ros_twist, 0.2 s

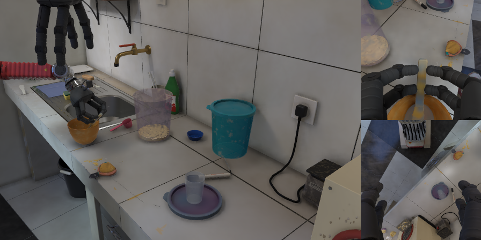R 464 81 505, 0 0 -100, 0 100 0, 126, tips 18 -74 147, 18 74 147, -18 74 147, -18 -74 147. L 323 551 122, 64 -28 -71, -40 -92 0, 10, tips 18 15 130, 18 -11 130, -18 -13 130, -18 13 130. Camera 771 -553 654, -10 90 -42, 99 12 1

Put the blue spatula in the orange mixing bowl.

right_twist: {linear: {x: 0.000, y: 0.000, z: 0.000}, angular: {x: 0.00, y: 0.00, z: 0.00}}
right_gripper: {position: 0.126}
right_thumb: {thumb_x: 0.000, thumb_y: 0.000, thumb_z: 0.000}
right_index: {index_x: 0.000, index_y: 0.000, index_z: 0.000}
right_middle: {middle_x: 0.000, middle_y: 0.000, middle_z: 0.000}
right_ring: {ring_x: 0.000, ring_y: 0.000, ring_z: 0.000}
left_twist: {linear: {x: 0.000, y: -0.001, z: -0.004}, angular: {x: 0.00, y: 0.00, z: 0.00}}
left_gripper: {position: 0.000}
left_thumb: {thumb_x: 0.000, thumb_y: 0.000, thumb_z: 0.000}
left_index: {index_x: 0.000, index_y: 0.000, index_z: 0.000}
left_middle: {middle_x: 0.000, middle_y: 0.000, middle_z: 0.000}
left_ring: {ring_x: 0.000, ring_y: 0.000, ring_z: 0.000}
